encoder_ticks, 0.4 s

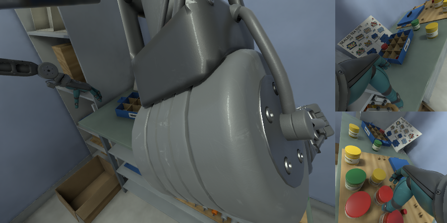R joints -43 16 38 93 79 -60 -87, 169 -506 100, 0 0 -100, 86 50 0, 71, tips 15 4 125, 24 90 126, 6 90 125, -10 40 66. L joints -27 48 -20 111 45 -32 -23, 303 246 114, 0 0 -100, -71 71 0, 96, tips 15 12 123, 21 -106 124, 4 -106 125, -13 -107 122. Torso joints 611. Base. Camera -242 -350 532, 77 23 -59, 26 -97 -5
1557,2235,2485,3111,2951,1363,1062,71,15,4,125,24,90,126,6,90,125,-10,40,66,1745,2592,1818,3313,2564,1685,1781,96,15,12,123,21,-106,124,4,-106,125,-13,-107,122,611,0,0,2048

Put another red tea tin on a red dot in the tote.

1574,2235,2475,3077,2952,1372,1039,67,15,5,125,24,91,126,6,89,125,-10,41,66,1745,2592,1818,3313,2564,1685,1781,96,15,12,123,21,-106,124,4,-106,125,-13,-107,122,611,0,0,2048
